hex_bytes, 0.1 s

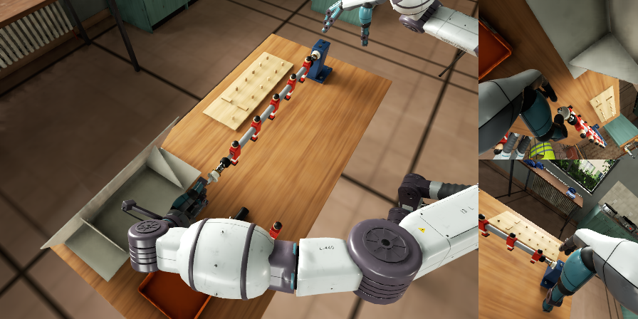R 371 555 870, 0 100 0, -82 0 57, 119, tips 21 -14 152, 30 130 154, 6 130 155. L -88 694 352, 55 3 83, 10 -99 -3, 21, tips 24 -29 134, 25 -86 136, 9 -54 84. Camera 1619, 1 84 54, 100 -1 0

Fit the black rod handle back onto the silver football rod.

8018008008008008000008008008008008008008008008007FE7FE79A800800800D088008008008068017F48007FC814
